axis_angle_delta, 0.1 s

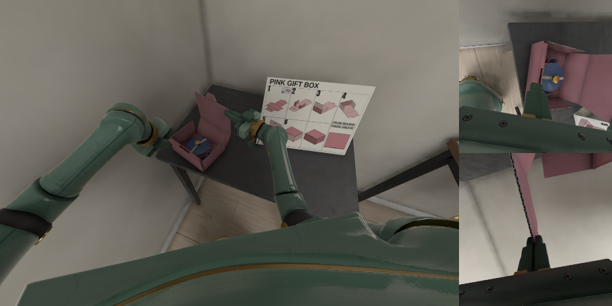R 578 -96 1047, 75 66 0, -66 75 -6, 2. L 480 142 1023, 40 -15 -91, 55 -75 36, 0. Base. Camera 107 -13 1462, 56 -11 -82, -19 -98 0

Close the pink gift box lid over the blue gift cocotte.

right position: -0.6 0.6 -0.4; rotation: -0.75 -0.66 0.00 5.7; gripper: 0.0
left position: 0.0 0.0 0.0; gripper: 0.1
base: 0.0 0.0 0.0
